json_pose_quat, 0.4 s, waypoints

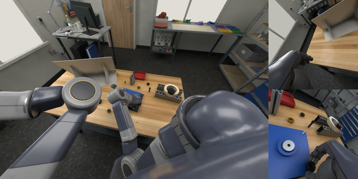R 399 -208 867, 0 -1 -100, 8 -100 1, 23, tips 15 25 124, 24 63 125, 6 63 126, -10 41 66, -22 40 59. L 468 275 1120, 0 0 -100, -100 -1 0, 96, tips 15 12 123, 21 -106 124, 4 -106 125, -13 -107 122, -28 -104 102. Base. Head -30 50. Camera 100 -38 1438, 56 -32 -76, -50 -87 0
{"right": {"position": [0.399, -0.208, 0.867], "rotation": [0.003, 0.999, 0.042, -0.001], "gripper": 0.023, "thumb": [0.015, 0.025, 0.124], "index": [0.024, 0.063, 0.125], "middle": [0.006, 0.063, 0.126], "ring": [-0.010, 0.041, 0.066], "little": [-0.022, 0.040, 0.059]}, "left": {"position": [0.468, 0.275, 1.120], "rotation": [0.001, 0.711, -0.704, -0.001], "gripper": 0.096, "thumb": [0.015, 0.012, 0.123], "index": [0.021, -0.106, 0.124], "middle": [0.004, -0.106, 0.125], "ring": [-0.013, -0.107, 0.122], "little": [-0.028, -0.104, 0.102]}, "base": [0.000, 0.000, 0.000], "head": [-0.518, 0.866]}

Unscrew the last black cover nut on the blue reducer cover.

{"right": {"position": [0.399, -0.207, 0.866], "rotation": [0.003, 0.990, 0.143, -0.002], "gripper": 0.006, "thumb": [0.016, 0.040, 0.121], "index": [0.023, 0.056, 0.123], "middle": [0.006, 0.060, 0.123], "ring": [-0.010, 0.041, 0.063], "little": [-0.021, 0.040, 0.056]}, "left": {"position": [0.467, 0.276, 1.120]}}
